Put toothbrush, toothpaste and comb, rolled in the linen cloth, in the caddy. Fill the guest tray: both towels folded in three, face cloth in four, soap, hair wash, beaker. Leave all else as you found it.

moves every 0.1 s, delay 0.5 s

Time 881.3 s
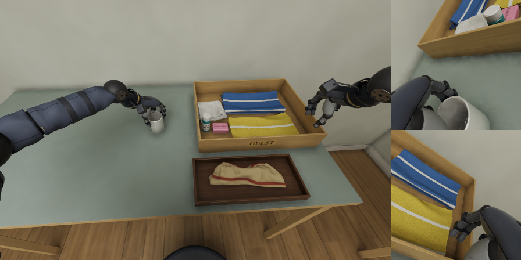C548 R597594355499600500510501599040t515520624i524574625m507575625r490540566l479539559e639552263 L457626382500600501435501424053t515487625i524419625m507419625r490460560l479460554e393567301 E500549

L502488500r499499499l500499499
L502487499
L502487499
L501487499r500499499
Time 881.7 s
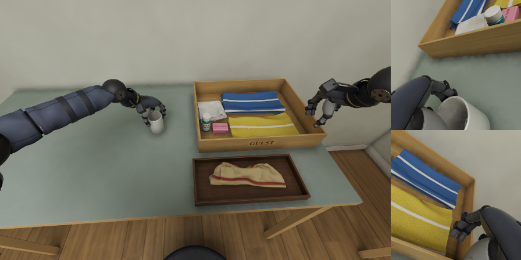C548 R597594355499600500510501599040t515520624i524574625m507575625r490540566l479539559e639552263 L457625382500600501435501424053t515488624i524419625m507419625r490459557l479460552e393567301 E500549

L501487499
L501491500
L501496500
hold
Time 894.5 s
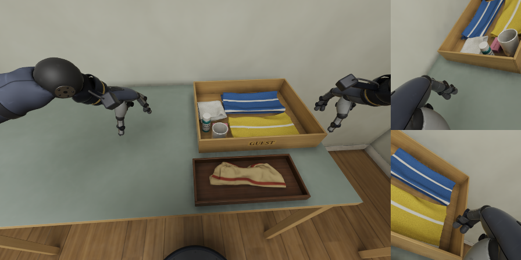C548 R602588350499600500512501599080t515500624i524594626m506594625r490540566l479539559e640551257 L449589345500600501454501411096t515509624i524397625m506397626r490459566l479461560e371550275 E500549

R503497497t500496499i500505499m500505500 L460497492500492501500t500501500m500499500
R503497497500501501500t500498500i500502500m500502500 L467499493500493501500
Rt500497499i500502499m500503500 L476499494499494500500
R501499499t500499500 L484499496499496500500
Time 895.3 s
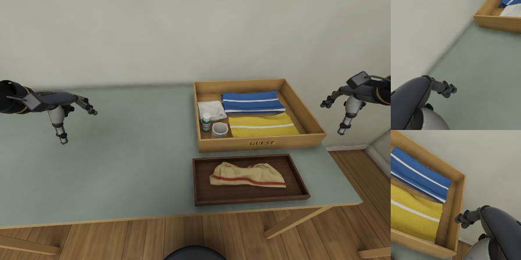C548 R605586348499600500514500599096t515489623i524605625m506605625r490540566l479539559e640550254 L413587337500600501480501402096t515512623i524396625m506394625r490459566l479461560e364550246 E500549

hold
hold
hold
hold
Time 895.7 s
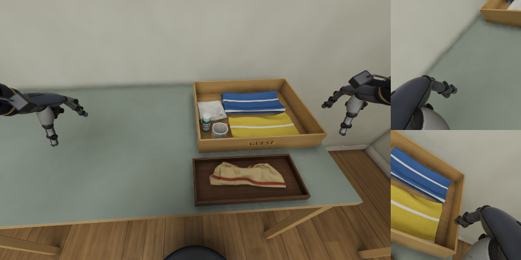C548 R605585348499600500514501599096t515488623i524603625m506606625r490540566l479539559e640550254 L410587336500600500482500402096t515512623i524396625m506394625r490459566l479461560e363550244 E500549

hold
hold
hold
hold
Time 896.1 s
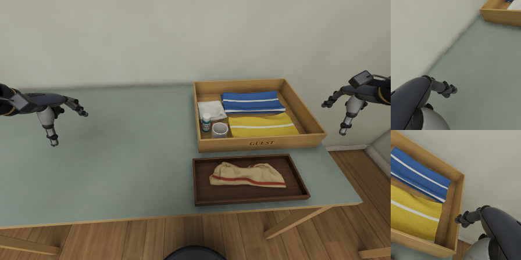C548 R605586348499600500514501599096t515488623i524604625m506606625r490540566l479539559e640550254 L410587336499600500482500402096t515512623i524396625m506394625r490459566l479461560e363550244 E500549

hold
hold
hold
hold
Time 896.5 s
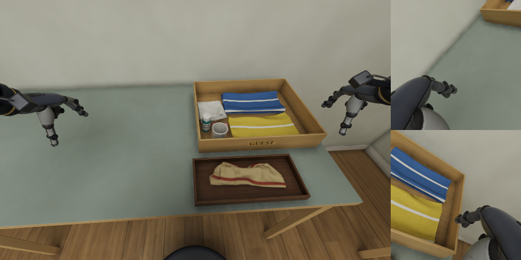C548 R605586348499600500514501599096t515488623i524604625m506606625r490540566l479539559e640550254 L410587336499600500482500402096t515512623i524396625m506394625r490459566l479461560e363550244 E500549

done
